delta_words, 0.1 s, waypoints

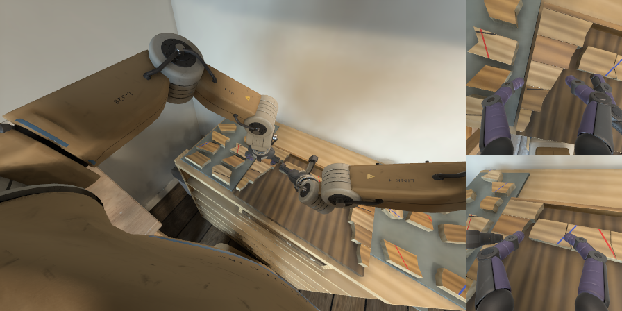R 242 519 345, 13 63 77, 93 19 -32, 68, tips 0 -42 146, 0 42 146. L 117 515 388, 18 93 33, 95 -7 -32, 71, tips 0 44 146, 0 -43 147. Base. Camera 605, 0 78 63, 100 0 0

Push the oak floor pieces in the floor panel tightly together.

R right 0 tipaway 0t500500500i500500500 L right 0 ccw 1 open 1t500500500i500500500 B498488442
